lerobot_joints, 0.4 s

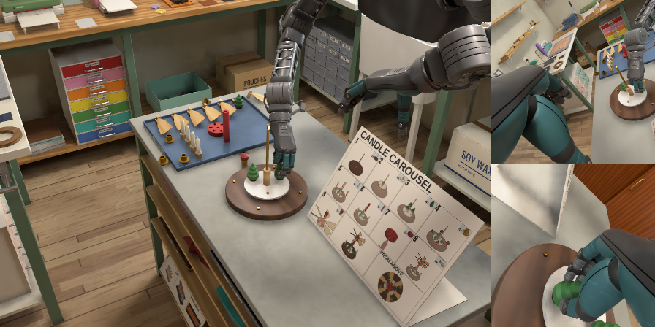R joints 6 35 -53 104 36 -39 -32, 361 -47 75, 20 1 -98, 25 97 6, 21, tips 15 28 124, 23 63 125, 6 65 125, -10 43 56. L joints 43 103 -48 120 137 -53 -62, 400 344 461, 7 -16 -98, -40 90 -18, 96, tips 15 12 123, 21 -106 124, 4 -106 125, -13 -107 122. Torso joints 685. Base. Camera 1013 968 956, -38 -72 -58, -88 47 -1
{"right_j1.pos": 6.3, "right_j2.pos": 35.0, "right_j3.pos": -53.2, "right_j4.pos": 104.2, "right_j5.pos": 36.3, "right_j6.pos": -38.7, "right_j7.pos": -32.2, "right_grip.pos": 22, "right_thumb_x.pos": 14.6, "right_thumb_y.pos": 28.1, "right_thumb_z.pos": 124.0, "right_index_x.pos": 23.4, "right_index_y.pos": 63.5, "right_index_z.pos": 125.1, "right_middle_x.pos": 5.9, "right_middle_y.pos": 64.9, "right_middle_z.pos": 125.2, "right_ring_x.pos": -10.0, "right_ring_y.pos": 42.7, "right_ring_z.pos": 56.0, "left_j1.pos": 43.1, "left_j2.pos": 102.8, "left_j3.pos": -47.5, "left_j4.pos": 120.3, "left_j5.pos": 137.0, "left_j6.pos": -52.9, "left_j7.pos": -62.2, "left_grip.pos": 100, "left_thumb_x.pos": 15.1, "left_thumb_y.pos": 12.0, "left_thumb_z.pos": 123.1, "left_index_x.pos": 21.1, "left_index_y.pos": -105.7, "left_index_z.pos": 124.2, "left_middle_x.pos": 4.0, "left_middle_y.pos": -106.2, "left_middle_z.pos": 125.3, "left_ring_x.pos": -12.5, "left_ring_y.pos": -106.9, "left_ring_z.pos": 121.5, "t1.pos": 685.2, "forward.pos": 0.0, "left.pos": 0.0, "turn_left.pos": 0.0}

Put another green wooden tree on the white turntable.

{"right_j1.pos": 6.3, "right_j2.pos": 34.9, "right_j3.pos": -53.3, "right_j4.pos": 103.8, "right_j5.pos": 36.3, "right_j6.pos": -38.5, "right_j7.pos": -32.4, "right_grip.pos": 7, "right_thumb_x.pos": 14.8, "right_thumb_y.pos": 35.9, "right_thumb_z.pos": 122.2, "right_index_x.pos": 23.1, "right_index_y.pos": 60.5, "right_index_z.pos": 124.6, "right_middle_x.pos": 5.8, "right_middle_y.pos": 60.1, "right_middle_z.pos": 123.3, "right_ring_x.pos": -9.9, "right_ring_y.pos": 42.7, "right_ring_z.pos": 55.9, "left_j1.pos": 43.1, "left_j2.pos": 102.8, "left_j3.pos": -47.5, "left_j4.pos": 120.3, "left_j5.pos": 137.0, "left_j6.pos": -52.8, "left_j7.pos": -62.2, "left_grip.pos": 100, "left_thumb_x.pos": 15.0, "left_thumb_y.pos": 12.0, "left_thumb_z.pos": 123.1, "left_index_x.pos": 21.1, "left_index_y.pos": -105.6, "left_index_z.pos": 124.2, "left_middle_x.pos": 4.0, "left_middle_y.pos": -106.2, "left_middle_z.pos": 125.3, "left_ring_x.pos": -12.6, "left_ring_y.pos": -106.9, "left_ring_z.pos": 121.5, "t1.pos": 685.2, "forward.pos": -0.2, "left.pos": 0.0, "turn_left.pos": 0.0}
